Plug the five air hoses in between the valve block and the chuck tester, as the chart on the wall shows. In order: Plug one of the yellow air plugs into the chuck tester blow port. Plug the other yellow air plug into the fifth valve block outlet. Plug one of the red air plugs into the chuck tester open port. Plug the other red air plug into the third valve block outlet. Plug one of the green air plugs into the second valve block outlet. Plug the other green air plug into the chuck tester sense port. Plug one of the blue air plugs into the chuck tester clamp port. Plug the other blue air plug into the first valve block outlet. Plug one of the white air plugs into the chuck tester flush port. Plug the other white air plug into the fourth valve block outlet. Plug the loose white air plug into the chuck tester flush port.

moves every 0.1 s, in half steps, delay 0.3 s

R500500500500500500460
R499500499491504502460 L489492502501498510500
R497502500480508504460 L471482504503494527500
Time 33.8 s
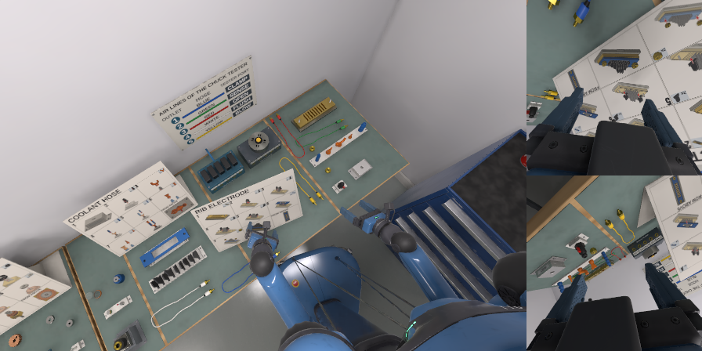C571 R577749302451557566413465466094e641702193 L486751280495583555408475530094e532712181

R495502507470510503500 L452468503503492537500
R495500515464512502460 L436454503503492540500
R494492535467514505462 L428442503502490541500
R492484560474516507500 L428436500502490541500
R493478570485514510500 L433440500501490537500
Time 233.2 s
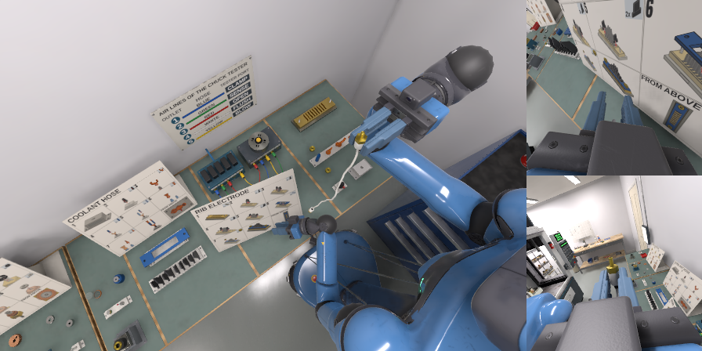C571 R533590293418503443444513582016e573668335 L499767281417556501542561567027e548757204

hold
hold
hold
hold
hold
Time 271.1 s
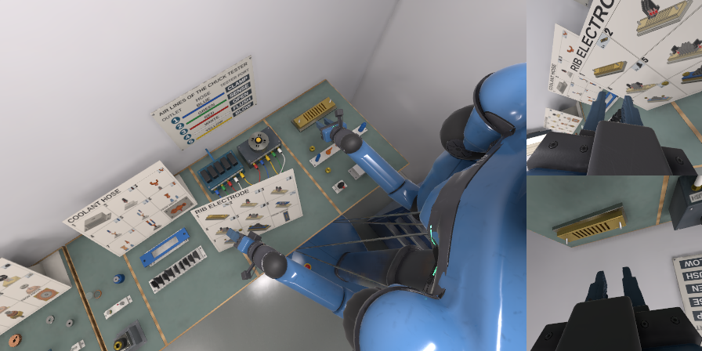C571 R552739393470560575408503461027e624705290 L460731273433558546554581479027e570704209

hold
hold
hold
hold
hold
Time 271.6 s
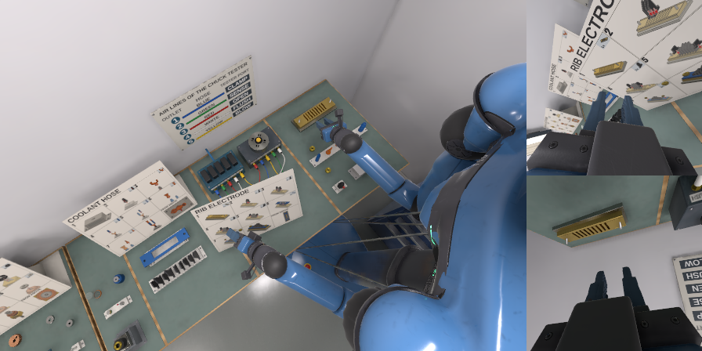C571 R552739393470560575408503461027e624705290 L460731273433558546554581479027e570704209

done
